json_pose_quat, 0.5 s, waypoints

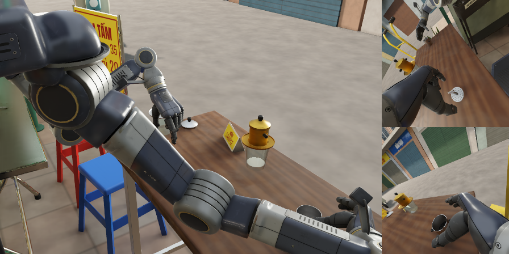R 475 -489 913, 17 87 -47, 98 -19 0, 96, tips 15 -12 123, 21 105 125, 4 106 125, -13 107 122, -28 104 102. L 452 28 892, 0 0 -100, 3 100 0, 50, tips 15 0 125, 15 -87 126, 6 -43 75, -10 -41 66, -21 -39 60. Base. Camera -131 -725 1437, 59 65 -48, 74 -67 0
{"right": {"position": [0.475, -0.489, 0.913], "rotation": [0.329, -0.662, -0.544, -0.397], "gripper": 0.096, "thumb": [0.015, -0.012, 0.123], "index": [0.021, 0.105, 0.125], "middle": [0.004, 0.106, 0.125], "ring": [-0.013, 0.107, 0.122], "little": [-0.028, 0.104, 0.102]}, "left": {"position": [0.452, 0.028, 0.892], "rotation": [0.001, -0.013, -1.000, -0.001], "gripper": 0.050, "thumb": [0.015, 0.000, 0.125], "index": [0.015, -0.087, 0.126], "middle": [0.006, -0.043, 0.075], "ring": [-0.010, -0.041, 0.066], "little": [-0.021, -0.039, 0.060]}, "base": [0.000, 0.000, 0.000]}

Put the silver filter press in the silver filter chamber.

{"right": {"index": [0.021, 0.107, 0.124]}, "left": {"position": [0.452, 0.030, 0.869], "rotation": [-0.001, -0.026, -1.000, 0.001], "gripper": 0.023, "thumb": [0.015, -0.019, 0.125], "index": [0.015, -0.065, 0.126]}}
